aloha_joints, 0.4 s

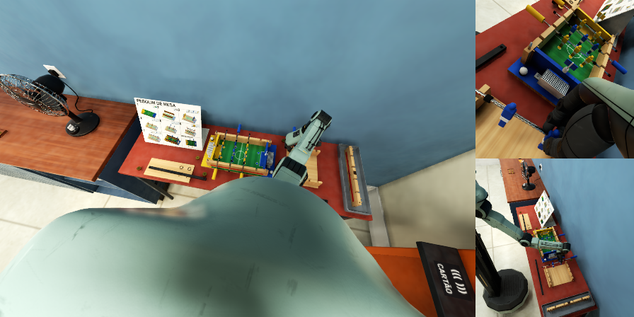R joints 15 40 51 16 -98 -113, 667 -133 124, 6 -33 -94, -15 93 -34, 6, tips 19 42 148, 31 67 151, 8 68 149, -13 52 68. Torso joints 803. Base. Head 20 62. Camera 91 21 944, 44 16 -88, 34 -94 0
[0.266, 0.701, 0.893, 0.275, -1.713, -1.977, 0.05, 0.019, 0.042, 0.148, 0.031, 0.067, 0.151, 0.008, 0.068, 0.149, -0.013, 0.052, 0.068, 0.803, 0.000, 0.000, 0.000, 0.350, 1.083]

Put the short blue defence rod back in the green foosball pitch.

[0.169, 0.638, 1.108, 0.357, -1.855, -1.799, 0.00, 0.021, 0.061, 0.141, 0.029, 0.055, 0.147, 0.007, 0.060, 0.146, -0.013, 0.052, 0.068, 0.803, 0.000, 0.000, 0.000, 0.350, 1.083]
